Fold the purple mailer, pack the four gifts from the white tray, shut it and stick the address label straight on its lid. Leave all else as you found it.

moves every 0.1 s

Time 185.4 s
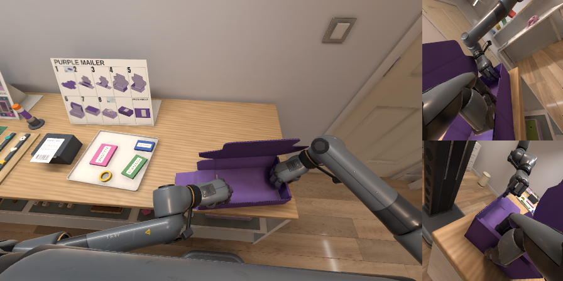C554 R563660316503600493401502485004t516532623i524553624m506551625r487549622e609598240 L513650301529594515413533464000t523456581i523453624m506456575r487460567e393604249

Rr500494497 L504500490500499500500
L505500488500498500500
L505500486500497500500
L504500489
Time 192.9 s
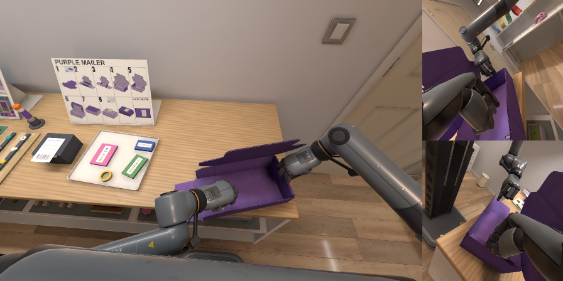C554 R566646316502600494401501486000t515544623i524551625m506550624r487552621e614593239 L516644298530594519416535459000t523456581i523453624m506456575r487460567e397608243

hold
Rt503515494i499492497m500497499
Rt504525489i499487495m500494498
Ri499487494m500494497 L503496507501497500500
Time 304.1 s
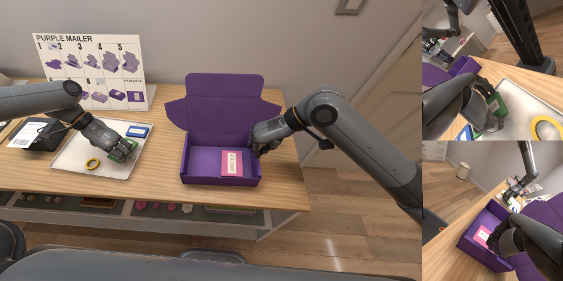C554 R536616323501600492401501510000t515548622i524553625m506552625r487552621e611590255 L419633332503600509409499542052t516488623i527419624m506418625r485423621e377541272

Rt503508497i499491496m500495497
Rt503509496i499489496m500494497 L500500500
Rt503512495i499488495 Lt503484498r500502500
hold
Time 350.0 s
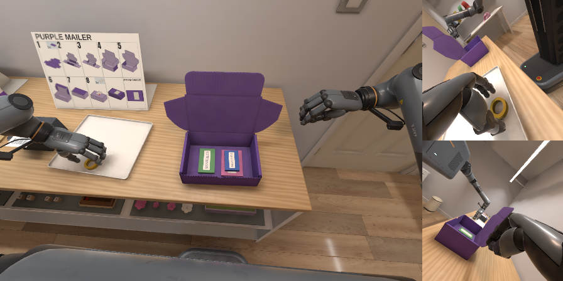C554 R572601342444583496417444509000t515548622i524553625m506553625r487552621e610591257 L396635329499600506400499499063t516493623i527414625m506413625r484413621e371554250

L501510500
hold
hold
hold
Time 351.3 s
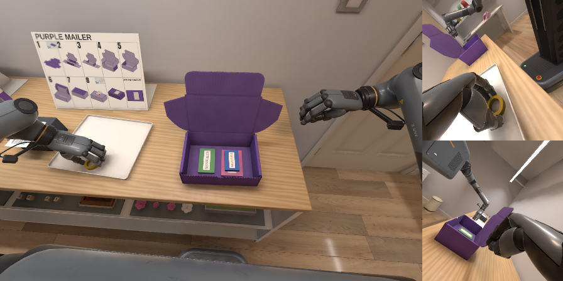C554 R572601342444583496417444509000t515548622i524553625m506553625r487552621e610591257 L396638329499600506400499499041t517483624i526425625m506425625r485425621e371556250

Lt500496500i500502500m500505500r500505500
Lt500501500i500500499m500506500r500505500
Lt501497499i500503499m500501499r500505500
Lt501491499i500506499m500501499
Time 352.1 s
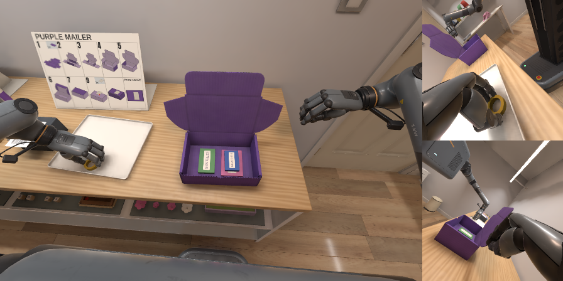C554 R572601342444583496417444509000t515548622i524553625m506553625r487552621e610591257 L396638329499600506400499499036t517480623i526426625m506429625r486433621e371556250

Lr500501500
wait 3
Lt501491499i499508499
Lt501490499
hold
hold
Lt501489498
hold
hold
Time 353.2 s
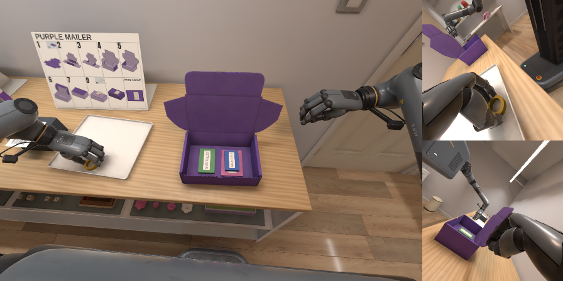C554 R572601342444583496417444509000t515548622i524553625m506553625r487552621e610591257 L396638329499600506400499499035t516480623i526427625m506430624r486434621e371556250

Li499509498
hold
Lt502488498
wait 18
L502489500
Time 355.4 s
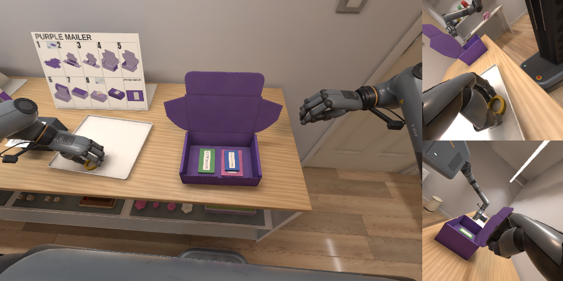C554 R572601342444583496417444509000t515548622i524553625m506553625r487552621e610591257 L396638329499600506400499499035t516480623i526427625m506430624r486434621e371556250

L506478500
L518471500
L530469501
L536468501
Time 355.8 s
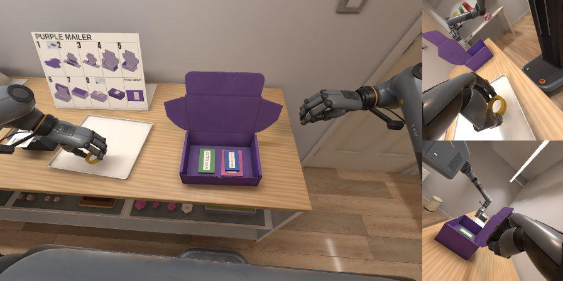C554 R572601342444583496417444509000t515548622i524553625m506553625r487552621e610591257 L405625329499600506400499499035t516480623i526427625m506430624r486434621e371547250

L537470500e504471503
L543479500
L550487500
L553491501
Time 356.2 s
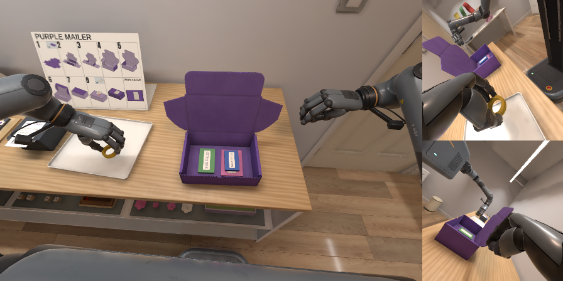C554 R571600342444583496417444509000t515548622i524553625m506553625r487552621e610591257 L422617329498600506400498499035t516480623i526427625m506430624r486434621e372540251

L552492502500501499500
L552492501
L553492501
L553492500
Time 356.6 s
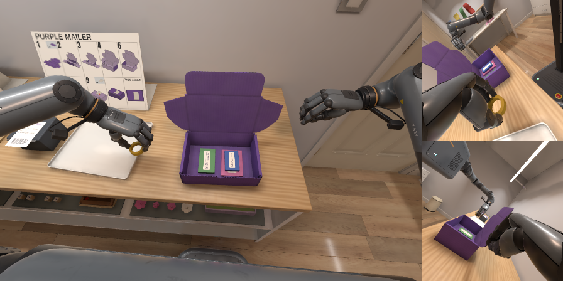C554 R572600342444583496417444509000t515548622i524553625m506553625r487552621e610591257 L448613329499600505400499500035t516480623i526427625m506430624r486434621e372550256

L553493500
L550496501501501500500e509525526
L548498502
L546500502
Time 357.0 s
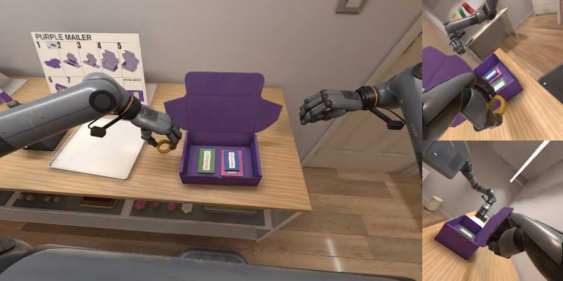C554 R572601342444583496417444509000t515548622i524553625m506553625r487552621e610591257 L469612330498600506400498501035t516480623i526427625m506430624r486434621e376562268

L546501501500500499500
L546500502500501499500t503488498i499509498
L545501502
L537507502
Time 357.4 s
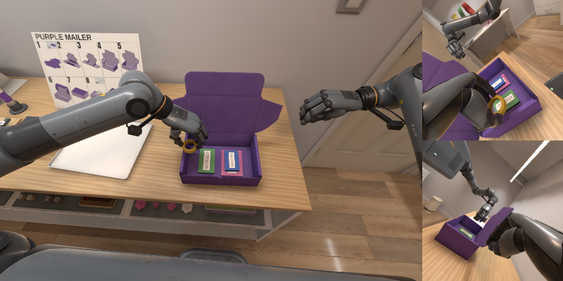C554 R572601342444583496417444509000t515548622i524553625m506553625r487552621e610591257 L488613330499600505400498502035t517480623i526427625m506430624r486434621e385572281

L528514503
L523518503
L521519503
L515523502
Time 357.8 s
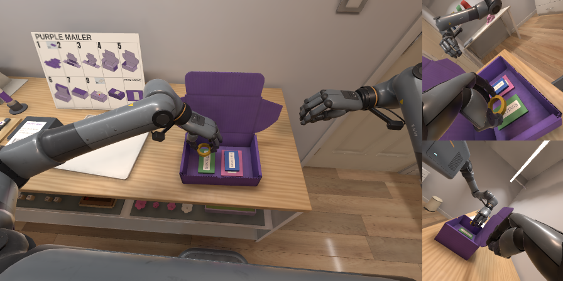C554 R572601342444583496417444509000t515548622i524553625m506553625r487552621e610591257 L497619332499600505400498502035t517480623i526427625m506430624r486434621e393579287

L508528501
L503531500
L501528500
L500517500
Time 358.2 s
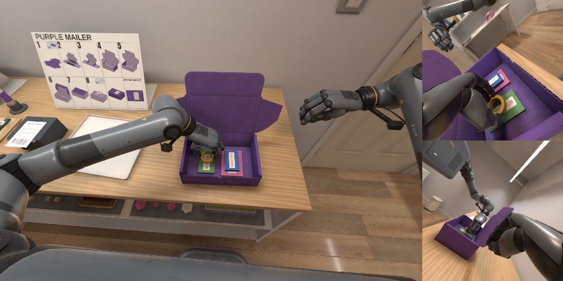C554 R572601342444583496417444509000t515548622i524553625m506553625r487552621e610591257 L500632332499600505400499502035t517480623i526427625m506430624r486434621e396585286

L500506500
hold
hold
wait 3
Lt501488498m500502500
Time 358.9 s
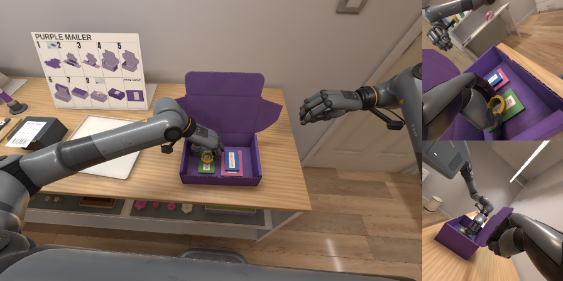C554 R572601342444583496417444509000t515548622i524553625m506553625r487552621e610591257 L500633332499600506400499502035t517480623i526427625m506430624r486434621e396585286

hold
hold
hold
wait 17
L500505500
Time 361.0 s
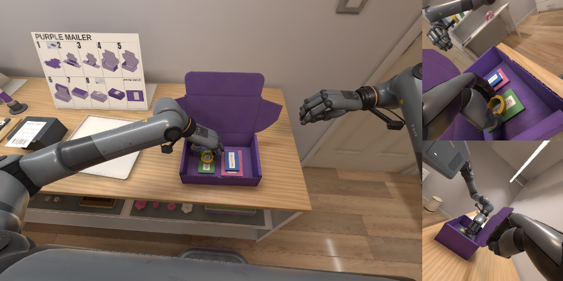C554 R572601342444583496417444509000t515548622i524553625m506553625r487552621e610591257 L500633332499600506400499502035t517480623i526427625m506430624r486434621e396585286

L499510500
L499508499
hold
hold
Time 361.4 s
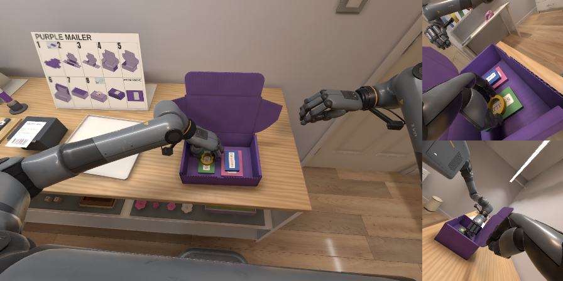C554 R572601342444583496417444509000t515548622i524553625m506553625r487552621e610591257 L499636332499600506400499502035t517480623i526428624m506430624r486434621e396586285

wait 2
Lt500494499i500505499m500501500
Lt500499500i500500501m500500501
Lt500501500i500499500m500499500r500499500
Lt500501500i500498500m500498500r500498500
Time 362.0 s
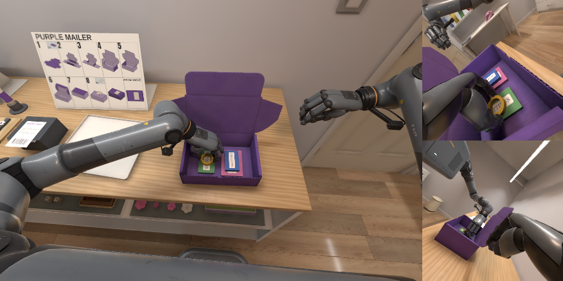C554 R572601342444583496417444509000t515548622i524553625m506553625r487552621e610591257 L499636332499600506400499502038t516482624i526426625m506429625r486434621e396586285

Lt500502500i500498500m500497500r500497500
Lt501503500i500497500m500497500r500496500
Lt501508500i501492500m500488500r499488500
Li501492500m500484500r499484500
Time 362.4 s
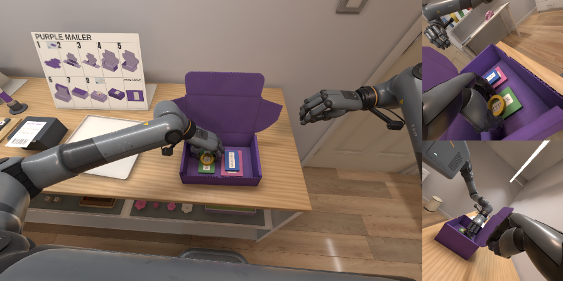C554 R572601342444583496417444509000t515548622i524553625m506553625r487552621e610591257 L499636332499600506400499502045t517486624i526422625m506425625r485428621e396586285

Lm500484499r499488500
Lm500495500
Li500499500m500502500
hold
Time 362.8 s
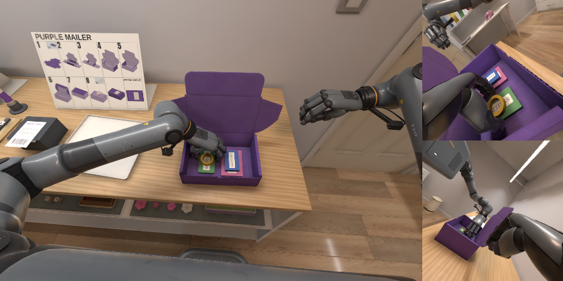C554 R572601342444583496417444509000t515548622i524553625m506553625r487552621e610591257 L499636332499600506400499502059t517491623i527417625m506414624r484416621e396586285

hold
Lm500501500
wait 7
R500499500 L500499500
R500495500e500496500 L500495500e499493501
R500487500e500488500 L500487500e499485501
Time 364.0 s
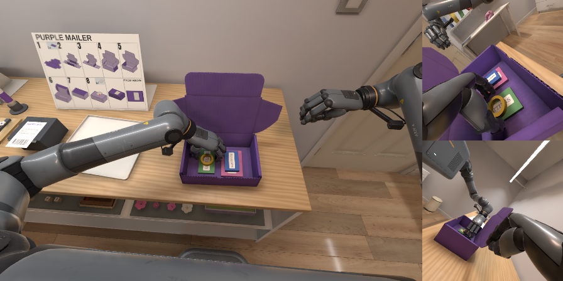C554 R572600342444583496418444509000t515548622i524553625m506553625r487552621e610591257 L499636332499600506400499502058t517491623i527416625m506415624r484416621e396587285

R500479500e500481500 L500479500e499479500
R500474499e501478500 L500474500e499477500
R500475499e501478500 L500475500e499478500
R500478500e500479500 L500479500e500479500
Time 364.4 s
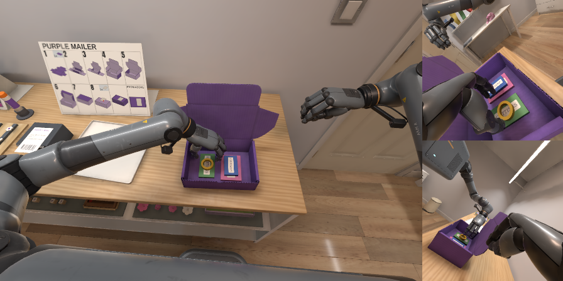C554 R572599342444583496417444509000t515548622i524553625m506553625r487552621e610591257 L499634332499600506400499502058t517491623i527416625m506415624r484416621e396586286

R500479500e500479500 L500479500e500479499
R500479500e500479499 L500479500e500479499
R500483500e500480499 L500483500e500480499
R500491500e499486499 L500491499e500487499
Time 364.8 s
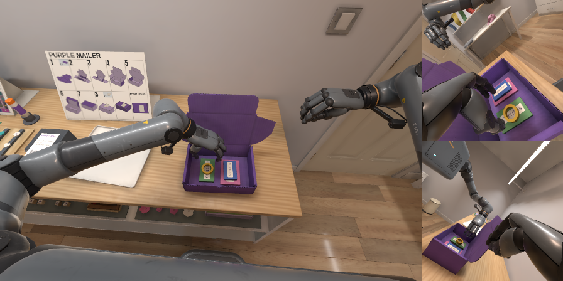C554 R572600342444583496417444509000t515548622i524553625m506553625r487552621e610591257 L499635332499600506400499502058t517491623i527416625m506415624r484416621e396586286

L500498500
hold
hold
hold
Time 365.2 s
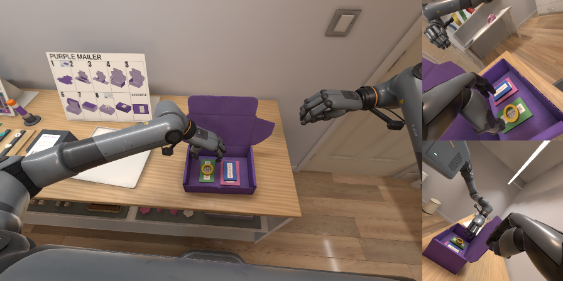C554 R572601342444583496417444509000t515548622i524553625m506553625r487552621e610591257 L499636332499600506400499502058t517491623i527416625m506415624r484416621e396586285

hold
hold
hold
hold
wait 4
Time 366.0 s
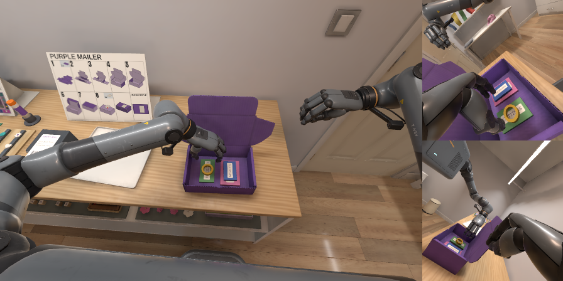C554 R572601342444583496417444509000t515548622i524553625m506553625r487552621e610591257 L499636332499600506400499502058t517491623i527416625m506415624r484416621e396586285

hold
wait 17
R504505501500506502500t503510496i499490496m500495497r500502501 L487495499501494495500t500504500i500496500m500497500r500496500
R508510502501511504500t501489503i501509502m500512502r499518504 L475491498502488490500t500509500i501490500m500491500r499490500
R509512501501513504500t498458504i503535503m500535503r496541503 L469490497502485488500t500514500i501486500m500486500r499486500
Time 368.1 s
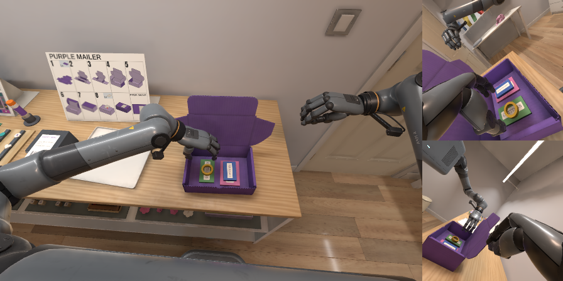C554 R574603343441580502421441517000t516544623i524558626m506559626r486563624e610592253 L493633332507599508401508491071t517497624i528409625m506409625r483409621e390584279

R508511501501514504500t500448503i505549499m500547501r496543500 L469490498502485488500t500516499i501488500m500483500r499487500
R509513503501514504500t502451497i504539496r497530498 L470491499501486488500t500514498i501491499m500486500r499489500
R509514504501513503500i502521495m500520497r498517497 L472491500502486489500i501492499r499492500
R505513502501513503500m500511497r499510497 L475494500503486490500t500503499r499494500
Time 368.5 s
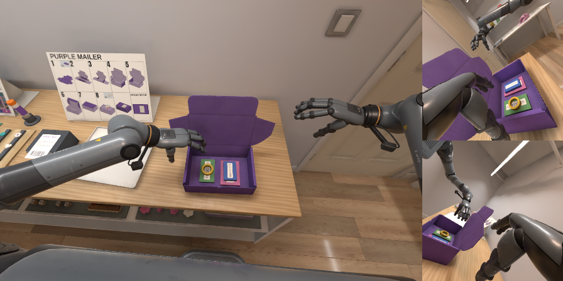C554 R578609344438577515429437531096t517489623i529603624m506602626r482603623e609597245 L480628333522597514408525471096t517513622i529396624m506393625r482395621e379578263

R500510498502513503500 L478497499504487490500
R497510496503513503500 L479498498505488490500
R497510496503513503500r500501500 L479498498505488490500
R497510497502513503500 L479499499505487490500
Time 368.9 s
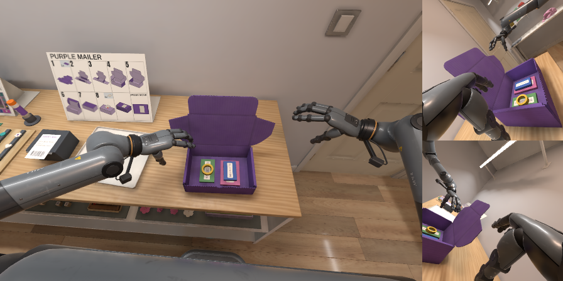C554 R577613344439574530439433542096t517487622i529606623m506607625r482607621e606602235 L471626333533591525419541457096t517513622i529394623m506393625r482393621e374572250

R497510497502512503500e492507476 L480500499505487490500
R497510497502512503500 L481499499505488491500
R497510496502513503500 L480499499505488491500
R496510496502513504500 L480499499505487490500
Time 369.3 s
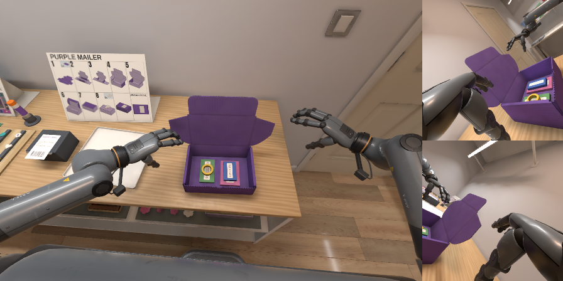C554 R576618342443570543451429550096t517487622i529606623m506607625r482607621e602606225 L461625333539584538435555447096t517513622i529394623m506393625r482393621e373574236

R496510497503512503500 L480500500505487491500
R494511499503513503500 L482502505507487492500
R492512501503514502500 L484503511508487493500
R491512502503514502500 L485504515509487494500
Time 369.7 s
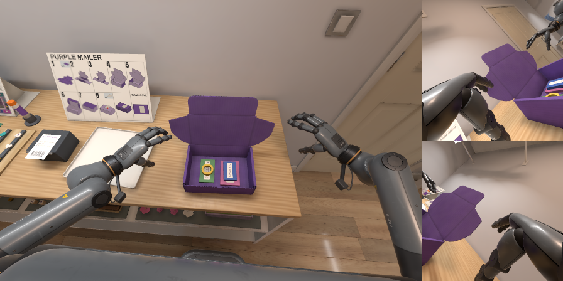C554 R573622343450565557465425556096t517487622i529606623m506607624r482607621e595610216 L453625337540574554454567442096t517513622i529394623m506393625r482393621e379583223

R491511502503514502500 L485505516509486494500
R491511502503514502500e483507485 L485505515509486494500
R490511502504513502500 L487504515509487494500
R489511505503512501500 L497503520507490496500
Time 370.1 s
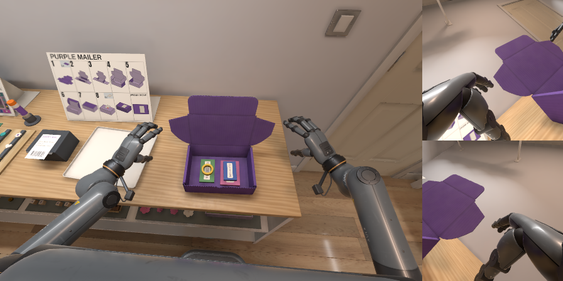C554 R569627344460561569478421558096t517487622i529606623m506607625r482607621e587613210 L446626343534562570471578445096t517513622i529394623m506393625r482393621e389596217

R486510510503510501500 L508503526504493498500
R485511512502508501500 L514502529503494499500
R486510512502507501500 L513502528503494499500
R492506507501505500500e495503503 L508501517
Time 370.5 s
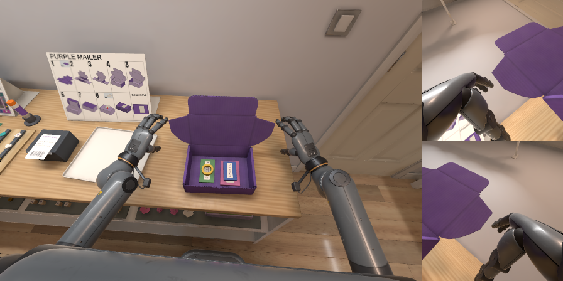C554 R564631348468558575486419557096t517487622i529606623m506607625r482607621e581616211 L451627355529558576477581446096t517513622i529394623m506393625r482393621e405611220

hold
R499499499
hold
hold
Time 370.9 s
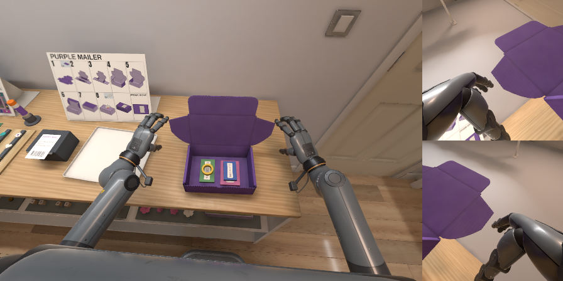C554 R564631349469559575486419557096t517487622i529606623m506607624r482607621e581616211 L451627355529558576477581446096t517513622i529394623m506393625r482393621e408613221

hold
hold
L500500500
hold
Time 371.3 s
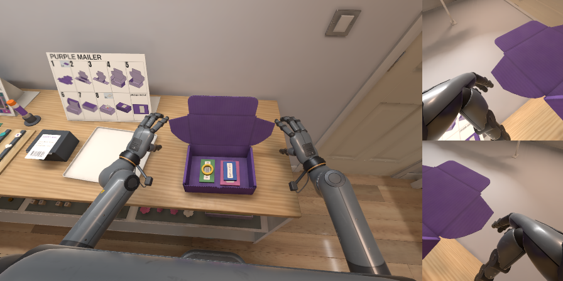C554 R564631349469559575486419557096t517487622i529606623m506607624r482607621e581616211 L451627355529558576477581446096t517513622i529394623m506393625r482393621e407613221

hold
hold
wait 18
R496500498 L504500498
R493499496 L507500496
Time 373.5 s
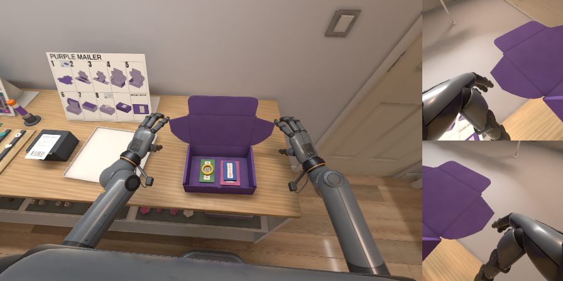C554 R563631348469559575486419557096t517487622i529606623m506607624r482607621e581616211 L452627355529558576477581446096t517513622i529394623m506393625r482393621e408613221

R491499494 L509499495
R491500494 L509499495
R493500492 L507500493
R494500491 L505500490
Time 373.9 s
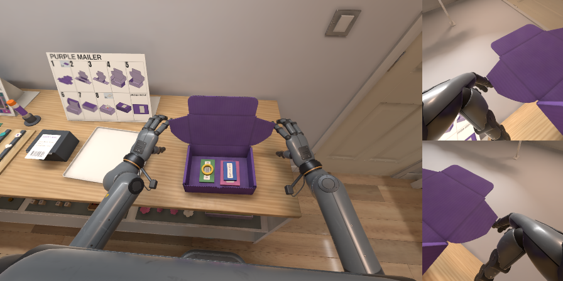C554 R559631345469559575486419557096t517487622i529606623m506607624r482607621e579616208 L455627352529558576477581446096t517513622i529394623m506393625r482393621e412614218

R494500490 L505499489
R494499489 L506499489
R493499489500500500500 L507499489i500499500
R491500490 L508499488500501500500
